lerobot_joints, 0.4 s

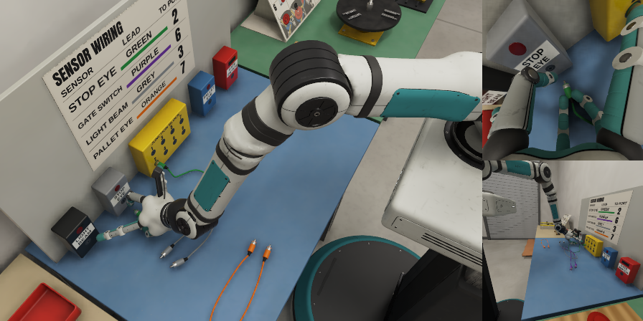R joints -37 72 85 54 -36 157, 689 328 34, 79 0 -61, -61 0 -79, 34, tips 0 -27 147, 113 -37 129, 12 22 146, -12 20 145, -113 -36 129. Torso joints 830. Base. Camera 207 618 958, 30 -49 -82, -86 -51 -1
{"j1.pos": -37.2, "j2.pos": 72.1, "j3.pos": 85.4, "j4.pos": 54.2, "j5.pos": -36.2, "j6.pos": 157.1, "grip.pos": 22, "thumb_x.pos": 0.0, "thumb_y.pos": -26.6, "thumb_z.pos": 146.6, "index_x.pos": 112.8, "index_y.pos": -37.1, "index_z.pos": 129.1, "middle_x.pos": 12.1, "middle_y.pos": 22.3, "middle_z.pos": 145.9, "ring_x.pos": -12.1, "ring_y.pos": 20.2, "ring_z.pos": 145.5, "little_x.pos": -112.9, "little_y.pos": -36.5, "little_z.pos": 128.9, "t1.pos": 830.0, "forward.pos": 0.0, "left.pos": 0.0, "turn_left.pos": 0.0}

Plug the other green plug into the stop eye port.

{"j1.pos": -37.2, "j2.pos": 72.1, "j3.pos": 85.4, "j4.pos": 54.2, "j5.pos": -36.2, "j6.pos": 157.1, "grip.pos": 21, "thumb_x.pos": 0.0, "thumb_y.pos": -27.1, "thumb_z.pos": 146.4, "index_x.pos": 112.7, "index_y.pos": -37.0, "index_z.pos": 129.2, "middle_x.pos": 10.1, "middle_y.pos": 22.4, "middle_z.pos": 145.9, "ring_x.pos": -10.2, "ring_y.pos": 20.2, "ring_z.pos": 145.5, "little_x.pos": -113.0, "little_y.pos": -36.4, "little_z.pos": 128.8, "t1.pos": 830.0, "forward.pos": 0.0, "left.pos": 0.0, "turn_left.pos": 0.0}
